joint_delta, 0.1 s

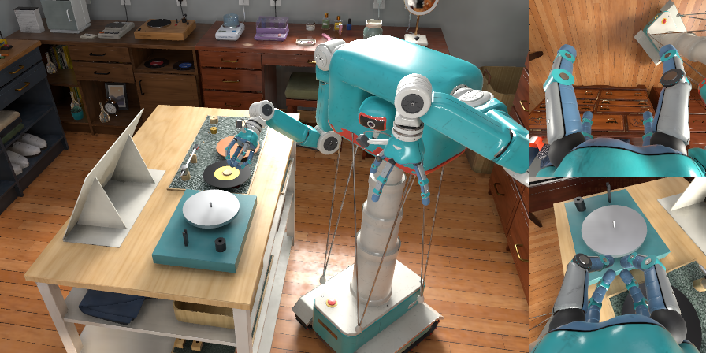R joints 2 -5 18 130 30 -82 102, 450 -280 144, 79 32 -53, -9 -79 -60, 16, tips 0 -16 121, 14 0 121, 0 13 121, -14 0 121. L joints 77 75 -40 106 -73 115 -36, 403 334 394, 0 0 -100, 0 -100 0, 126, tips 0 73 123, 73 0 123, 0 -73 123, -73 0 123. Torso joints 473. Base. Camera 1130 846 1026, -47 -66 -58, -80 60 -3

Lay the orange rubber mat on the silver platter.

R452528561559577466497507t500498501i505500502m500506502r495500502 B500500500
